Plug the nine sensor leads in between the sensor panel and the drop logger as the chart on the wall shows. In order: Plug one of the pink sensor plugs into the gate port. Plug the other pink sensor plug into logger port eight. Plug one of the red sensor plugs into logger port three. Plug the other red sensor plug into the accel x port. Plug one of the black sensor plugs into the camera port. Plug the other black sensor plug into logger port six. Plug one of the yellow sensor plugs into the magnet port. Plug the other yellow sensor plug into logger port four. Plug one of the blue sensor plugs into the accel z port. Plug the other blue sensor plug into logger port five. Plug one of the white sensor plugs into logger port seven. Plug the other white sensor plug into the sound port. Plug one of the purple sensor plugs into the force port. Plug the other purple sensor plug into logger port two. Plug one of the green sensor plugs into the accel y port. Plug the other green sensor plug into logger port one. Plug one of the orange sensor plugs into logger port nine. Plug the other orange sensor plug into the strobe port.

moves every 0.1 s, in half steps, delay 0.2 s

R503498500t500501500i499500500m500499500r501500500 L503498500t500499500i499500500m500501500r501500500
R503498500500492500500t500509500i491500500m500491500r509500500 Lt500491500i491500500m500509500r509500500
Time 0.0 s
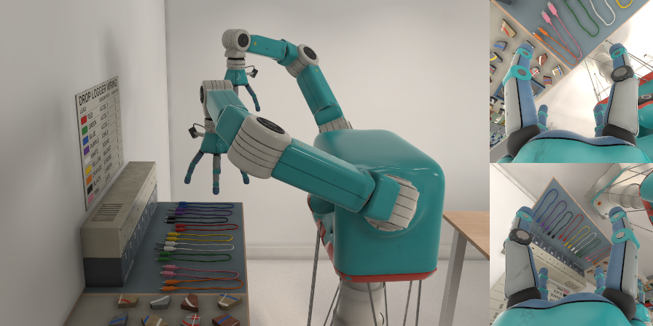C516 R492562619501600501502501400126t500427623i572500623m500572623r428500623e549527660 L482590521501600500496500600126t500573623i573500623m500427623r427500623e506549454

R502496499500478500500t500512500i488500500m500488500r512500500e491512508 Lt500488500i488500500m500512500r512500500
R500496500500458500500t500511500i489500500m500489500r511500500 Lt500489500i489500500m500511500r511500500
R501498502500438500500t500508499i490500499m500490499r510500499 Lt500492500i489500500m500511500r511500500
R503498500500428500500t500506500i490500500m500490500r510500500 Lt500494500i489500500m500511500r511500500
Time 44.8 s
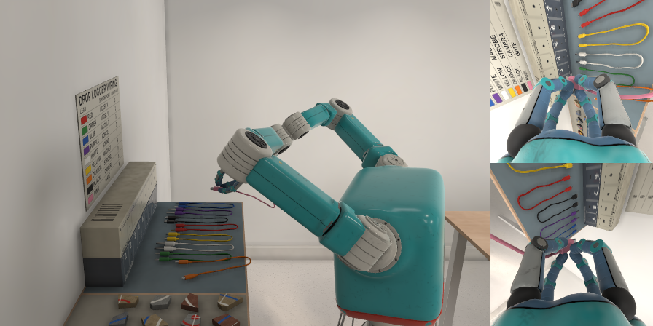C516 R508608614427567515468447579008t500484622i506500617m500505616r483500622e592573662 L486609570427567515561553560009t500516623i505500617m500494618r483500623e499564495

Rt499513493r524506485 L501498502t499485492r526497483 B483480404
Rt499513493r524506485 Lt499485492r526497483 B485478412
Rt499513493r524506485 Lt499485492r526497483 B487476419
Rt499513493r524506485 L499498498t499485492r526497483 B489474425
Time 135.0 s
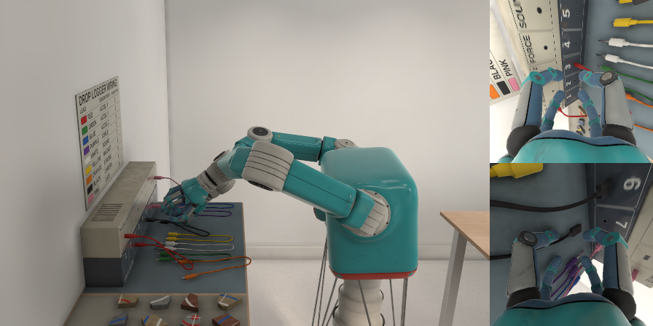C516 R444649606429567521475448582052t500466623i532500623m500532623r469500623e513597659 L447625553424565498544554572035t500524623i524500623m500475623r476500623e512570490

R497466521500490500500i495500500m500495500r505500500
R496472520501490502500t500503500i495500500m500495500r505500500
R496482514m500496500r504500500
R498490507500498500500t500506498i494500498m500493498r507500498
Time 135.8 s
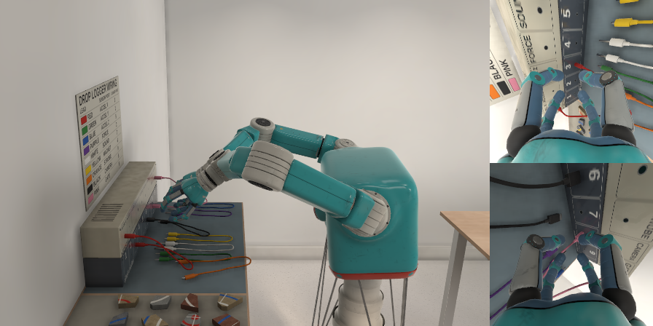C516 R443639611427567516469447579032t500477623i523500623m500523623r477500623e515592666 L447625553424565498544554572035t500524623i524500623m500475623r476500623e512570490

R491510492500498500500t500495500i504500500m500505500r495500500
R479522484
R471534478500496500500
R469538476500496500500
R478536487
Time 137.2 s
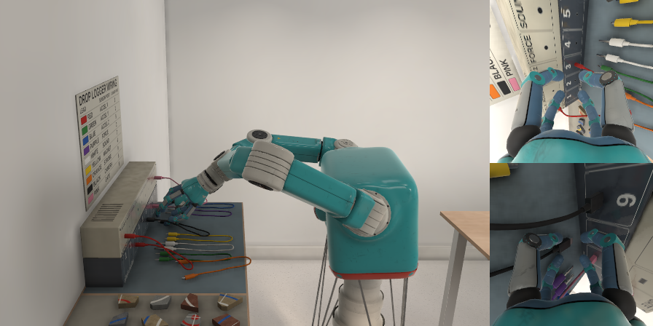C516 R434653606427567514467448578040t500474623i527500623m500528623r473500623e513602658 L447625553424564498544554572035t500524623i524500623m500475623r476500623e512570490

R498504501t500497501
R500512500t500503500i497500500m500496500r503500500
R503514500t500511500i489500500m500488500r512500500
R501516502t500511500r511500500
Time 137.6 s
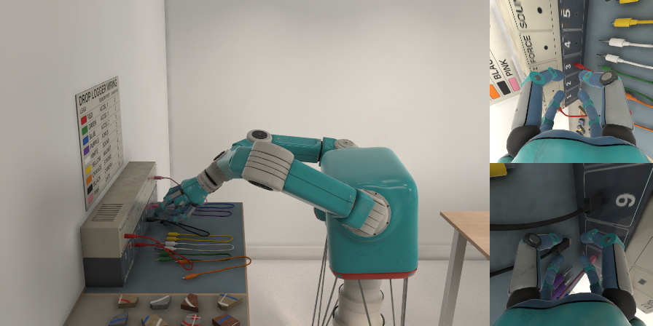C516 R434653606427567514467448578040t500474623i527500623m500528623r474500623e513602658 L447625553424564498544554572035t500524623i524500623m500475623r476500623e512570490

Rt500510501i488500500m500488500r510500501
Rt500499500r499500500
Rt500512493i483500490m500482490r519500489
Rt500524482i470500475m500469474r534500472
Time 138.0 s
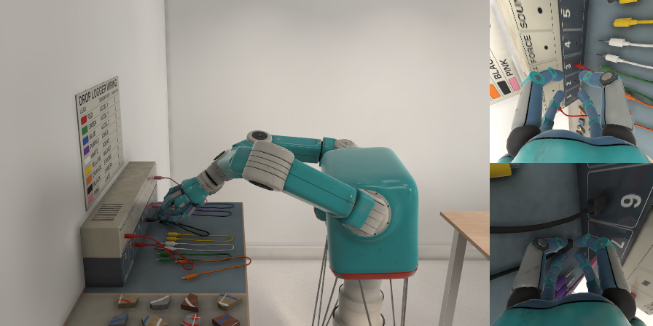C516 R434654606427567514467448578019t500483624i516500623m500516623r483500624e513603658 L447625553424564498544554572035t500524623i524500623m500475623r476500623e512570490

Rt500532474i465500462m500464461r542500459
Ri471500470m500472469r541500460
Rt500529477i473500474m500474474r541500461
Rt500528478m500475475
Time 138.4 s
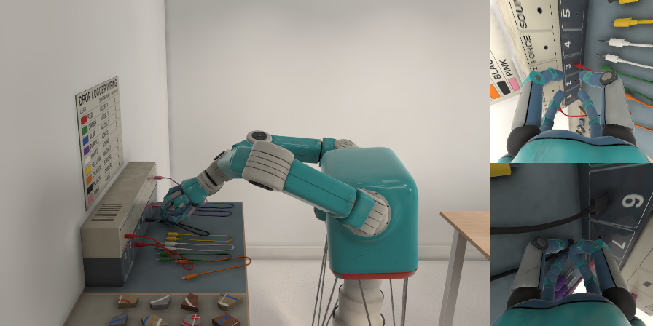C516 R434654606427567514467448578004t500485621i505500616m500503615r484500622e513603657 L447625553424565498544554572035t500524623i524500623m500475623r476500623e512570490

hold
hold
R503492500
R506476500500498500500
R513452500t500525482i475500478m500477478r540500464
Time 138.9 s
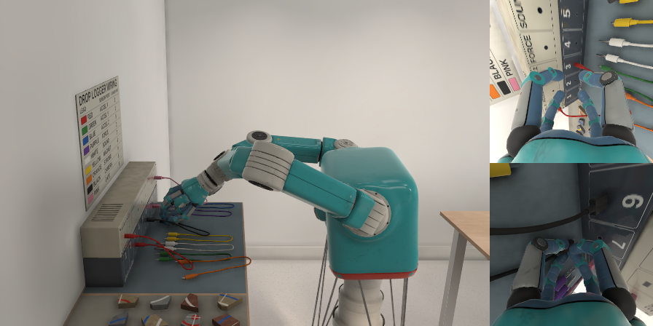C516 R434654606427567514467448578003t500486620i506500616m500503615r483500622e513603657 L447625553424565498544554572035t500524623i524500623m500475623r476500623e512570490

R524436501500496500500t500520487i481500485m500482485r535501472
R531426505500492500500t500514492i487500492m500489492r529501481
R536422509499488498500t500510495i493500496m500494496r523501486
R533416517499488498500r524501485
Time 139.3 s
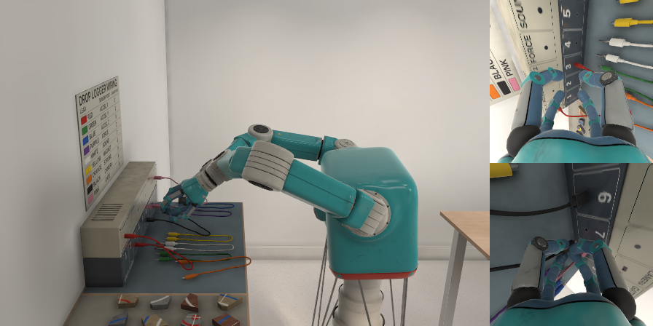C516 R439642606427567511464448577004t500486621i506500616m500503616r483500622e514595662 L447625553424565498544554572035t500524623i524500623m500475623r476500623e512570490

R525416523502488499500i491500495r524501485
R510434533502488499500t500513493r524502485
R492454543499488498500r523502485
R472470553499490498500i491500494r523502486
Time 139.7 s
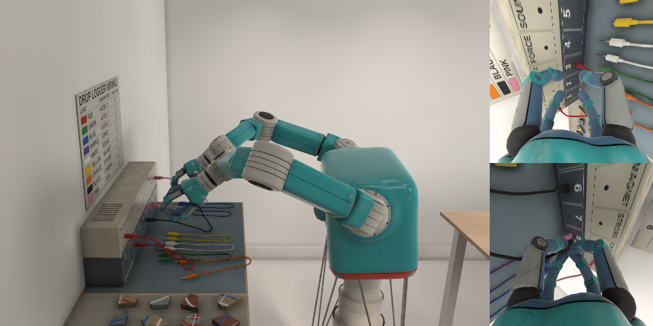C516 R443625611427568504456448573007t500484622i507500617m500505616r483500622e518586672 L447625553424564498544554572035t500524623i524500623m500475623r476500623e512570490

R457482555500490497500r523502486
R458496533r523502486
R467506510r523502485
R475512498r523502485
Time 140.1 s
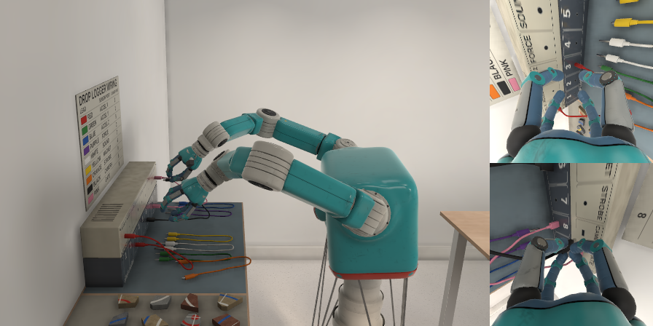C516 R436622621428569499450449570007t500484622i507500617m500505616r483500622e520586678 L447625553424565498544554572035t500524623i524500623m500475623r476500623e512570490

R480514498r523502485
R490508501r523502485
R497500500r523502486
R502496499r524502486
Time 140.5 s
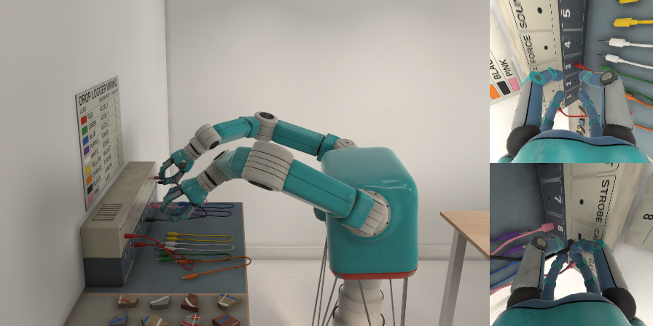C516 R431625621428569499450449570007t500484622i507500617m500505616r483500622e518589676 L447625553424565498544554572035t500524623i524500623m500475623r476500623e512570490

Rr524502485
Rr524502485
Rr524502485
Rr524502485
Rr524502485
R500498500r524502485
R496498498r524502485
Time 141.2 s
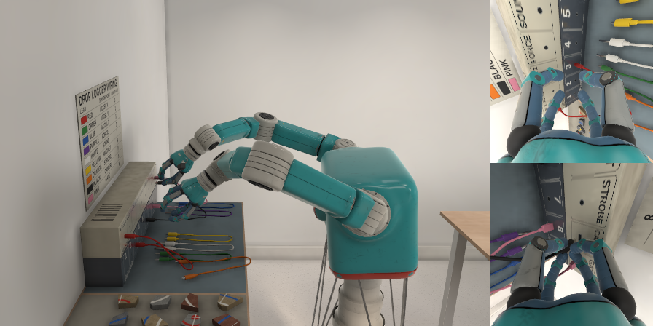C516 R431625621428569499450449570007t500484622i507500617m500505616r483500622e518589675 L447625553424565498544554572035t500524623i524500623m500475623r476500623e512570490

R490498498500498500500r524502485
R487496498r524502485
R487496498502498499500r524502485
R489498496510500499500t499513493r524502485
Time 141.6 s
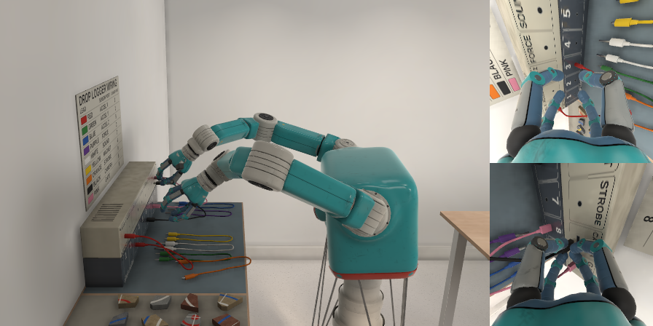C516 R429625621428569498450449570007t500484622i507500617m500505616r483500622e518589674 L447625553424565498544554572035t500524623i524500623m500475623r476500623e512570490

R489500496517500501500r524503485
R492500499514500501500t499515492i489500492m500490493r526502483
Rt499518490i485500489m500486490r530502479
Rt499521487i481500485m500482486r534502474 L500498500
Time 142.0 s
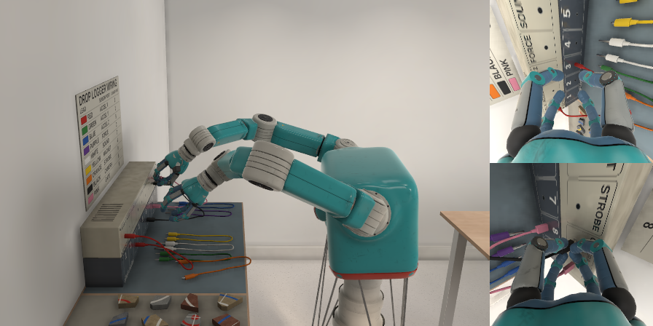C516 R427625620428569504449444565007t500484622i507500617m500505616r483500622e516589670 L447625553424564498544554572035t500524623i524500623m500475623r476500623e512570490

Rt499524484i478500481m500479482r537502469
Rt499526481i475500477m500477478r539502464
Rt499528478i472500473m500475474r542502458
R496500501t499528479r542502458
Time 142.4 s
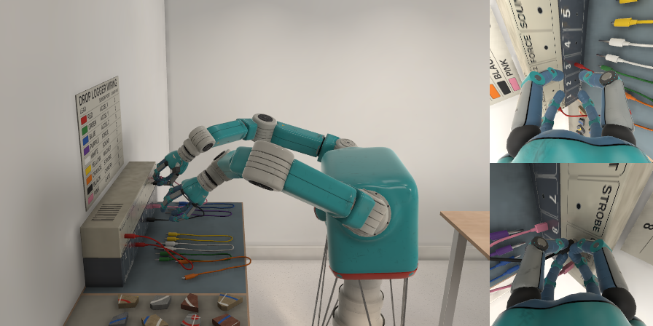C516 R426625620428570505449443565004t500485621i506500616m500503616r483500622e516589669 L447625553424565498544554572035t500524623i524500623m500475623r476500623e512570490

R492500499501500502500t499527480i472500474r542502459
R487500500503500500500t499527480r542502459
R480500501504500502500r542502459
R477502501t499526481r542502459
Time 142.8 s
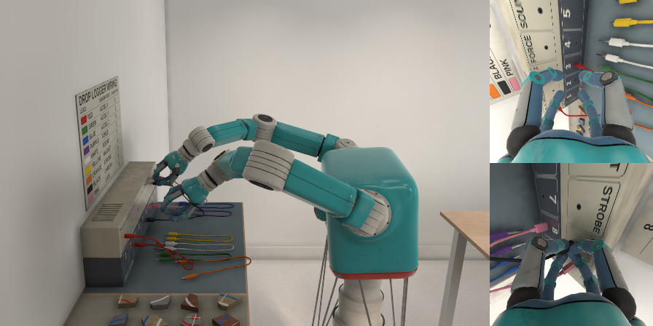C516 R426625620428570505449443564003t500486620i506500616m500502615r483500622e516589668 L447625553424564498544554572035t500524623i524500623m500475623r476500623e512570490

R481502503501500502500t500528478r542500461
hold
hold
R496500501t500522485i478500482m500480482r535500473 L497480490
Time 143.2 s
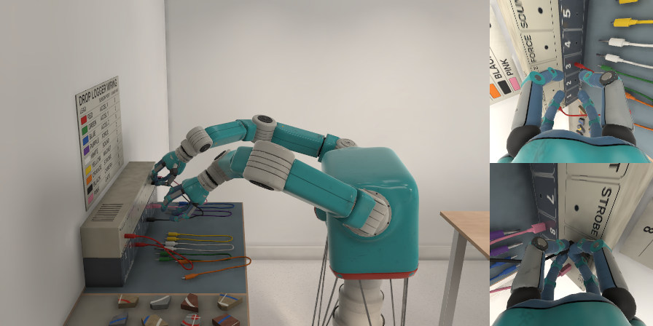C516 R425626620429570506449442563002t500487620i506500616m500502615r483500622e516590666 L447625553423564498544554572035t500524623i524500623m500475623r476500623e512570490

R501498502t500508496i491500495m500492495r514500494 L496458480
R503496500t500499500i501500500m500501500r500500501 L497442471
Rt500498500i502500500m500502500r499500500 L498440470
Rt500497500i502500500m500503500r498500500 L499458480
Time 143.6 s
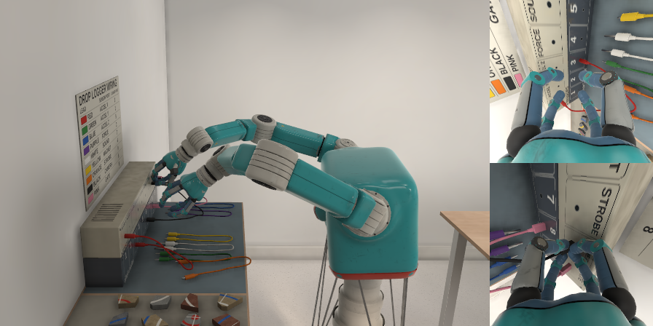C516 R425625620428569506449441563003t500486620i507500617m500503616r482500623e516589666 L446619550424564498544554572035t500524623i524500623m500475623r476500623e514568487

R503498500t500497500i502500500m500503500r497500499 L501480492
R514486501
R527472498t500501499i498500499m500498499r502500499 L503496500
R537472487498500501500t500503499
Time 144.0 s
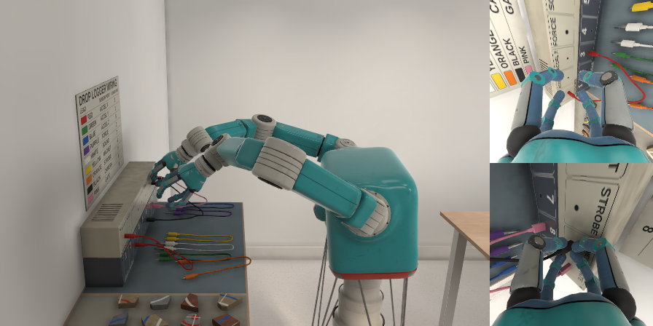C516 R425625620428569506449441563011t500482621i511500617m500507616r478500623e516589667 L446612547424565498544554572035t500524623i524500623m500475623r476500623e518566484

R543486474497500503500t500501501i503500502m500506503r502500500
R547502450495500504500t500498502i507500504m500511505
R547512429494500502500t500497503i509500505m500513506r499500501
R547518423493498504500t500497502i508500504m500510504
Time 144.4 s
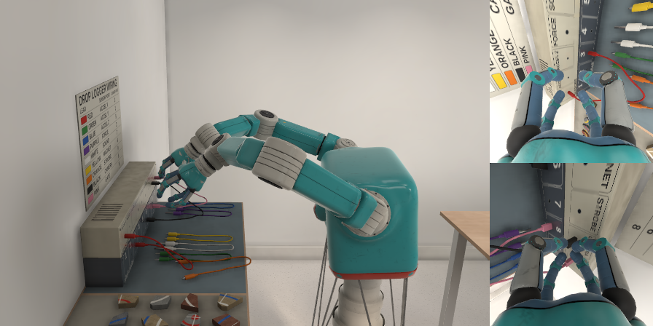C516 R433622616427568505450442564011t500483621i511500618m500508617r480500622e517586670 L446612547424565498544554572035t500524623i524500623m500475623r476500623e518566484

R547520429494498505500
R547524434494500502500i503500501m500504501
R547528431493500504500t500499500m500502501
R547536431493500504500
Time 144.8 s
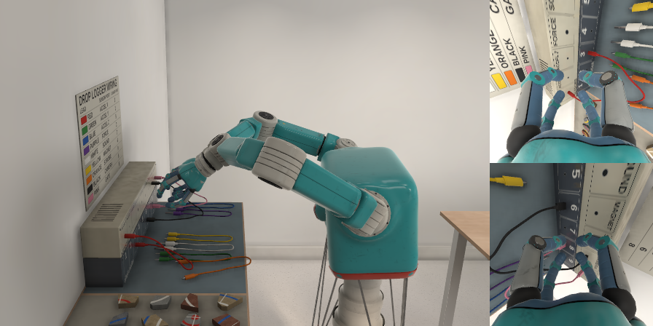C516 R444626599425566501451443566026t500480623i520500622m500519622r479500623e516586664 L446612547424565498544554572035t500524623i524500623m500475623r476500623e518566484

R543544440493500504500
R527530461
R511510485
R503498497
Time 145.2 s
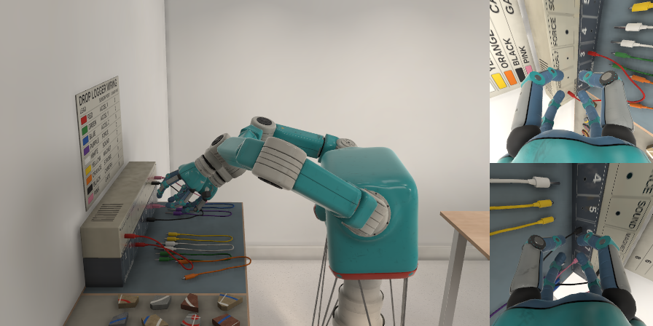C516 R453635586424565498452446569028t500479623i520500623m500521623r479500623e515589656 L446612547424565498544554572035t500524623i524500623m500475623r476500623e518566484

hold
hold
R490514495t500497500i503500500m500503500r497500500
R479532491500502500500
R470548489500504500500
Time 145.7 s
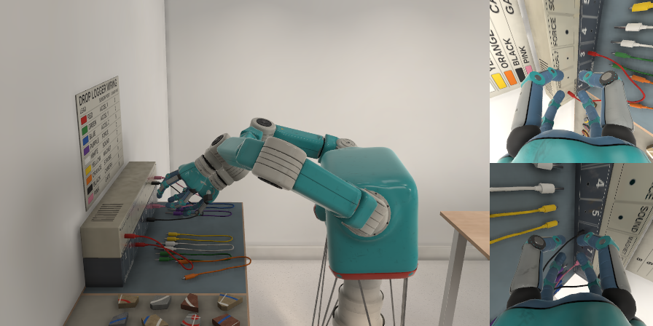C516 R453636585423564498453446569028t500479623i520500623m500521623r479500623e514591654 L446612547424565498544554572035t500524623i524500623m500475623r476500623e518566484

R466554487498506501500
R477546491
R486536496
R494526500
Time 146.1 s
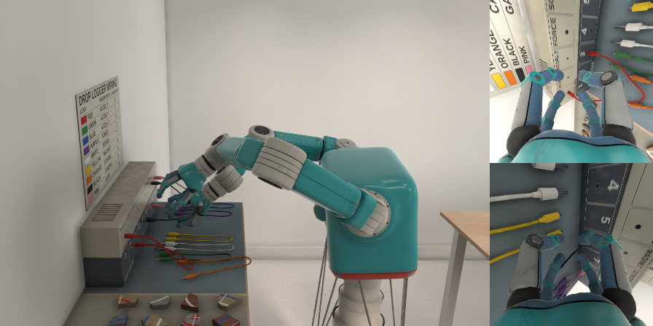C516 R447646582424564500455446571034t500476623i523500623m500524623r476500623e513597649 L446612547424565498544554572035t500524623i524500623m500475623r476500623e518566484

R497522500
R500512500
R500504500
hold
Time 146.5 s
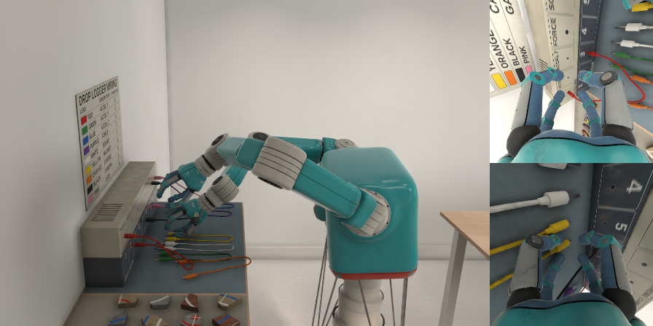C516 R444653582423564500455446571034t500476623i523500623m500524623r476500623e513602647 L446612547424565498544554572035t500524623i524500623m500475623r476500623e518566484

R503502500502500499500
hold
Rt500498501r498500501
hold
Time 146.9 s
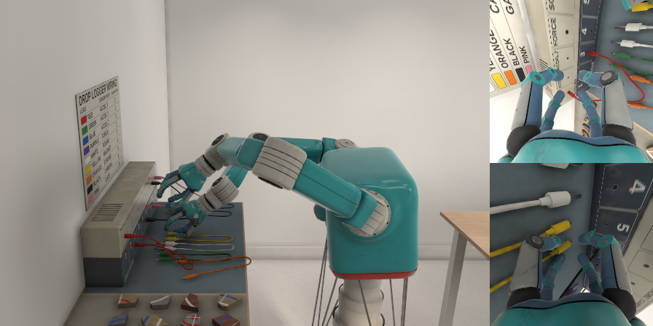C516 R444653582423564500455446571033t500478622i523500623m500524623r478500622e513602647 L446612547424564498544554572035t500524623i524500623m500475623r476500623e518566484

R503498500t500497501r497500501
R506498500
R506504500t500497501
R504512499t500502501i497500500m500496500r502500501
R503516500t500511500i489500500m500488500r511500500
R501518502t500510501r510500501
Ri489500500m500489500r508500501
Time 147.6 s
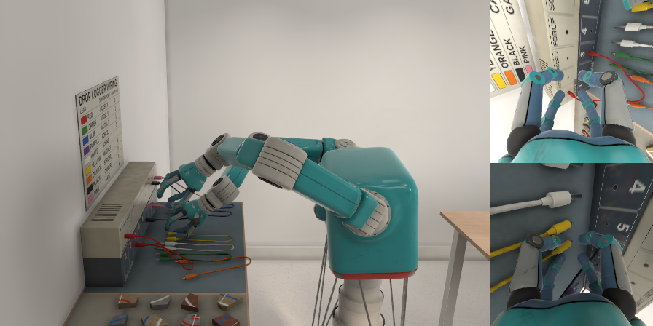C516 R445653582423564500455446571031t500479622i523500623m500523623r479500622e513602647 L446612547424564498544554572035t500524623i524500623m500475623r476500623e518566484

Rt500508494i485500491m500484490r514500491
Rt500520483i472500475m500471474r530500474
Rt500526476i469500467m500469466r536500463
Rt500530476i470500470m500470470r539500462
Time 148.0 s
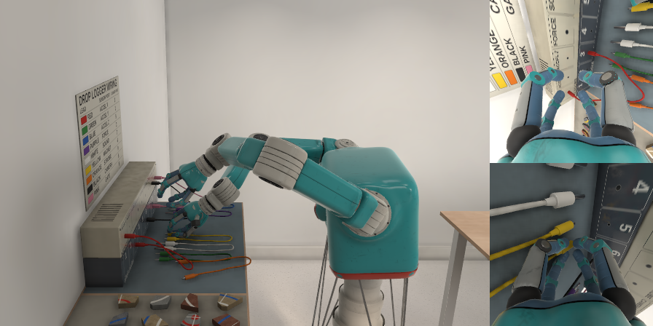C516 R445654582423564501455445571010t500486623i510500622m500510622r486500624e513603647 L446612547424564498544554572035t500524623i524500623m500475623r476500623e518566484

Rt500531476i470500472r538500461
Rr539500461
hold
Ri469500470m500471471
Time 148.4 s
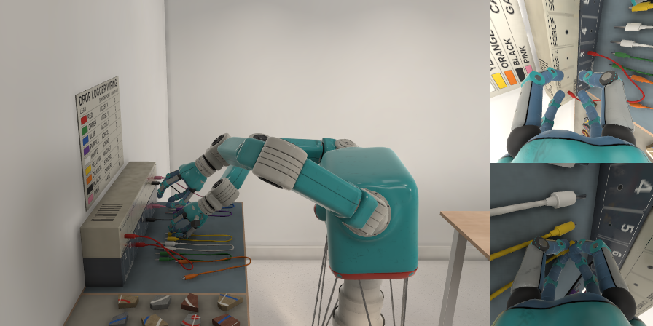C516 R445655582423564501455445571002t500487621i505500617m500503616r489500621e513603647 L446612547424564498544554572035t500524623i524500623m500475623r476500623e518566484

hold
hold
R503492500 Lt500498500i496500499m500504499r504500499
R508474501 Lt500489496i483500493m500517493r517500493
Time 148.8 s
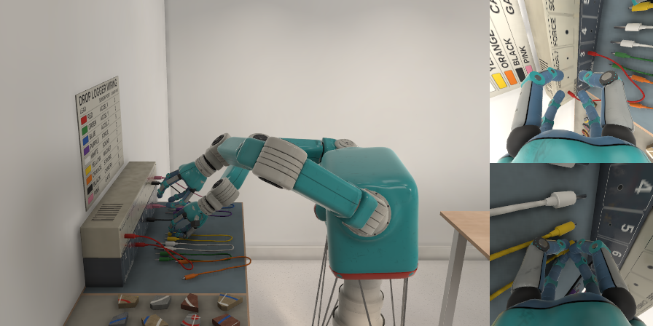C516 R445655582423564501455445571002t500487621i505500617m500503617r489500621e513603646 L446612547424564498544554572035t500524623i524500623m500475623r476500623e518566484

R518452506498504494500t500529478i471500472m500473473r538500463 Lt500498499i495500498m500505498r505500498
R529438512497508487500t500522485i476500481m500478481r534500472 Lt500489495i484500492m500516492r516500492
R539438524496514480500t500517490i483500488m500485488r527500480 Lt500504502i507500503m500494503r493500503
R545446538494516474500t500513493i488500493m500490493r522500486
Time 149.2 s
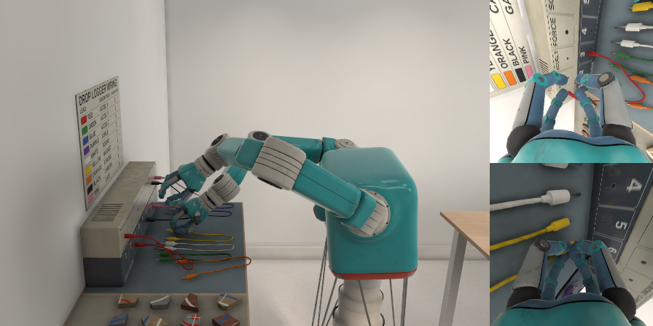C516 R447648583426567502454448572000t500489620i506500617m500503617r488500622e513597649 L446612547424565498544554572020t500518621i515500620m500485620r485500620e518566484

R547456552495516473500t500515491i485500490m500487491r524500483 Li510500505m500490505r490500505
R546466563495516473500t500518489i481500486m500483487r529500479 L503500503500498500500e500494506
R543476569495516473500t500521485i477500481m500479482r532500473 L512516514500494500500e493494519
R540484571495518473500t500524482i474500476m500476477r536500468 L522536532500490500500
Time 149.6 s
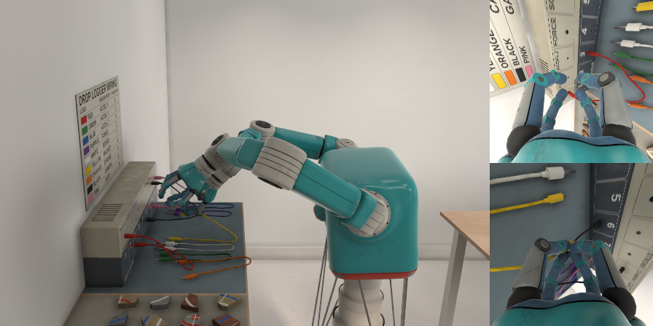C516 R457638592440580507455459579002t500489621i506500618m500504618r487500622e515590659 L446612547424565498543554572028t500521623i520500623m500480622r480500623e518566484

R538494575497518471500t500527479i471500472m500473473r538500463 L526554540500486500500
R536500577497516471500t500529475i468500467m500471468r540500457 L529564544500484503500
R530504566496514477500i469500468m500471469 L528568542500484503500
R523508552497512481500 L526568540500486500500
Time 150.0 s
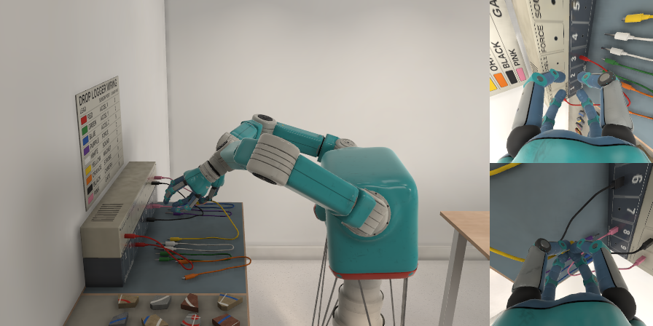C516 R466636609460591510458472586000t500489621i506500618m500503617r487500622e517589672 L450622554424565491537554576029t500521623i521500623m500479623r479500623e512567494

R512504527498506488500t500524481i473500476m500476477r537500466 L529570544502484499500
Rt500520486i479500484m500482484r531500475 L532564547500484500500e472524579
Rt500514492i486500492m500489492r524500484 L523538533500490500500
R503496500t500513492i487500492m500490493r522500485 L510512512500496500500
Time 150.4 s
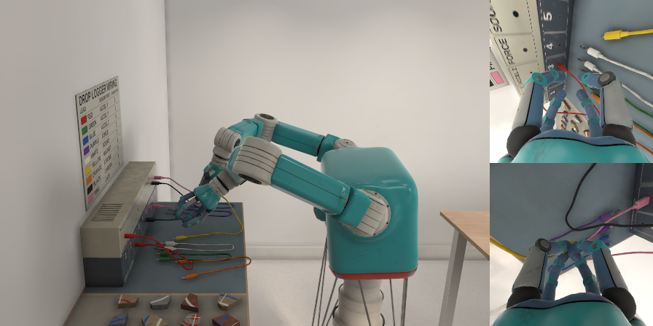C516 R470638618471595511461478589000t500490621i506500617m500502617r487500622e518590677 L456636562425564483529554579029t500521623i521500623m500479623r479500623e506572505

hold
hold
L501498502
hold
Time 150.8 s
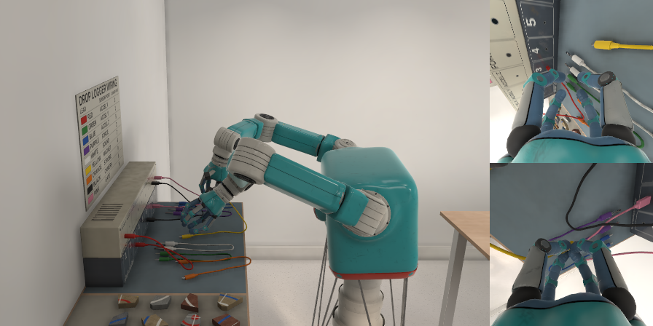C516 R471638618471595511461478589001t500489621i507500619m500503618r487500623e518590678 L458641566426564479525554580029t500521623i521500623m500479623r479500623e504574513

R504496499 L503496500
R510488499 L507496505500496500500
R520480499 L512496511500492500500
R527474501 L516496515500490500500
R527472501 L516496515500490500500
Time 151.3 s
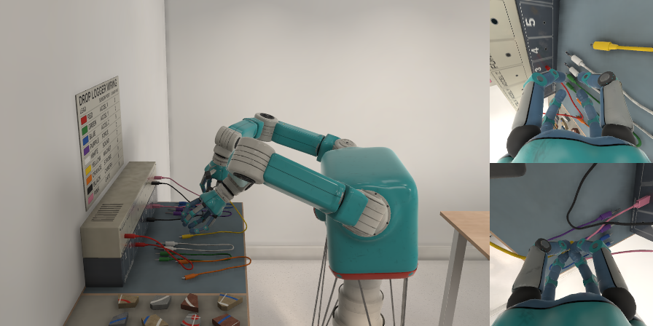C516 R472636618471595511461478589001t500489621i507500619m500503618r487500623e518589678 L459642567427564478523554581029t500521623i521500623m500479623r479500623e504574514

R519480497 L511496509500492500500
R509490498
L501498502
hold
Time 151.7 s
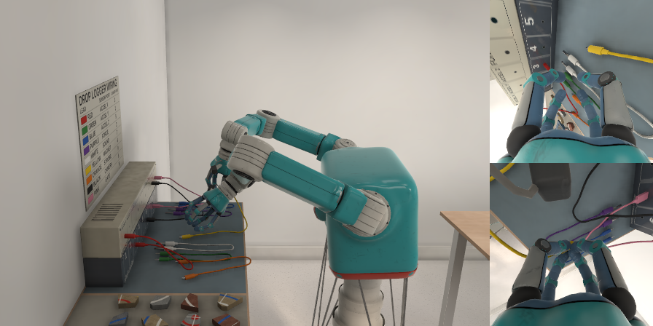C516 R476632618471595511461478589001t500489621i507500619m500503618r487500623e520587679 L462641569428564473518554582029t500521623i521500623m500479623r479500623e504574519

hold
hold
L492506512500504500500t500504500i505500500m500495500r495500500
L484516527500508500500
L479524537500512500500i504500500m500496500
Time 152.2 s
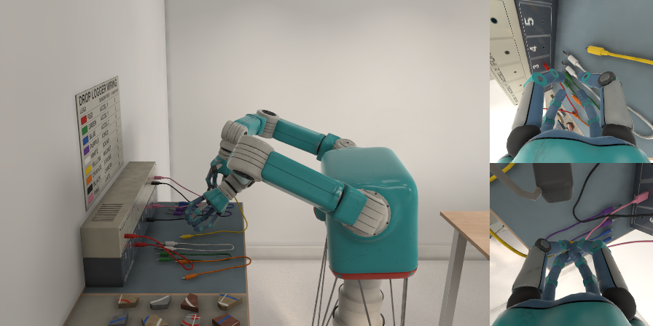C516 R476632618471595511461478589001t500489621i507500619m500503618r487500623e520587679 L462641569428564473518554582029t500521623i521500623m500479623r479500623e504574519

L474528538500512500500
L481530524500508500500
L491526508
L497522500
